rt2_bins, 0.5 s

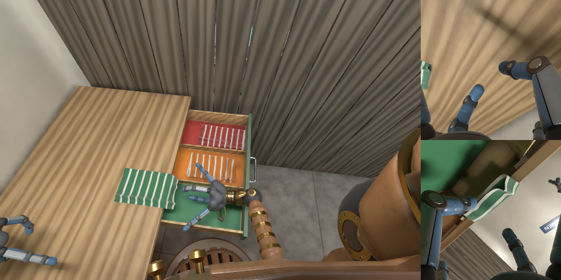R 417 0 824, 38 89 -24, 10 22 97, 70, tips 0 -45 179, 146 0 157, 0 45 179, -146 0 157. L 343 556 997, 13 -6 -99, -79 60 -14, 44, tips 0 32 179, 146 0 157, 0 -32 179, -146 0 157. Base. Head -15 57. Camera 100 -14 1739, 53 -14 -84, -26 -97 0

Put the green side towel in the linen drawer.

0 138 147 115 132 126 128 163 128 128 128 128 128 128 128 128 128 128 128 128 128 128 128 128 128 128 198 128 128 128 128 128 128 128 128 128 128 128 128 128 128 128 128 128
